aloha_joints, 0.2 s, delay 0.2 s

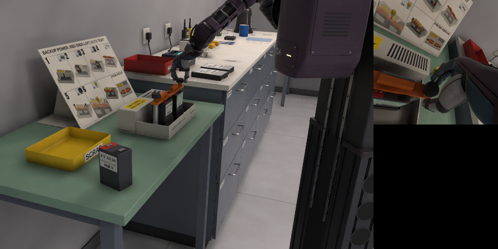R joints 45 109 -83 125 34 -51 103, 291 -491 148, 0 1 -100, 60 -80 -1, 35, tips 13 15 104, 20 63 105, 6 63 105, -8 34 55, -18 33 50. Torso joints 742. Base. Camera 548 866 484, -19 -92 -35, -98 19 4
[0.790, 1.904, -1.443, 2.174, 0.586, -0.895, 1.791, 0.44, 0.013, 0.015, 0.104, 0.020, 0.063, 0.105, 0.006, 0.063, 0.105, -0.008, 0.034, 0.055, -0.018, 0.033, 0.050, 0.742, 0.000, 0.000, 0.000]

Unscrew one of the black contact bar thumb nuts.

[0.796, 1.876, -1.432, 2.182, 0.590, -0.992, 1.864, 0.44, 0.013, 0.015, 0.104, 0.020, 0.063, 0.105, 0.006, 0.063, 0.105, -0.008, 0.034, 0.055, -0.018, 0.033, 0.050, 0.742, 0.000, 0.000, 0.000]
